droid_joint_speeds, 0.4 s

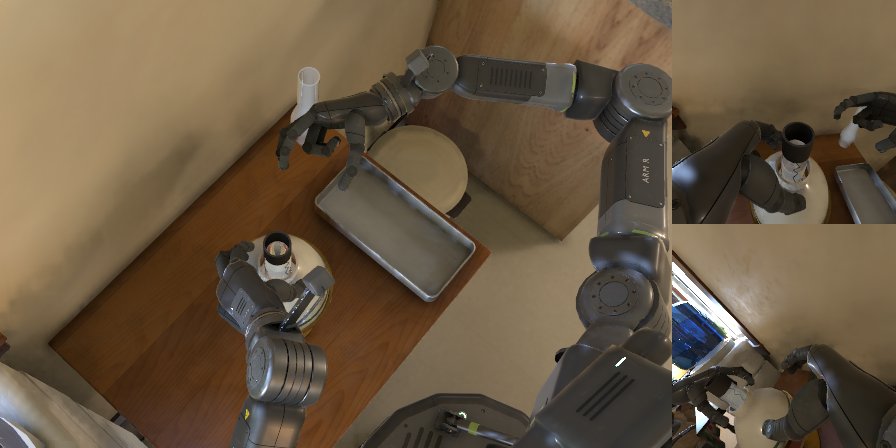R joints 64 83 -53 103 152 -38 11, 503 -272 994, -4 96 -28, 100 4 0, 74, tips 15 2 124, 24 91 126, 7 92 125, -10 40 67, -22 39 60. L joints 86 15 -60 106 53 -77 86, 498 -120 978, -9 -60 -80, -99 14 0, 74, tips 15 -3 125, 23 -92 126, 6 -93 125, -10 -40 66, -21 -39 59. Torso joints 179. Camera 351 158 1933, 9 -36 -93, -92 -39 6

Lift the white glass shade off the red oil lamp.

[0.00, 0.00, 0.00, 0.00, 0.00, 0.00, 0.00, 0.22, 0.000, 0.000, 0.000, 0.000, 0.000, 0.000, 0.000, 0.000, 0.000, 0.000, 0.000, 0.000, 0.000, 0.000, 0.000, 0.00, -0.04, -0.02, -0.02, -0.03, 0.00, 0.02, 0.37, 0.000, -0.020, 0.001, 0.000, 0.009, -0.002, 0.001, 0.014, -0.001, 0.000, 0.000, 0.000, -0.001, 0.000, -0.001, 0.000]
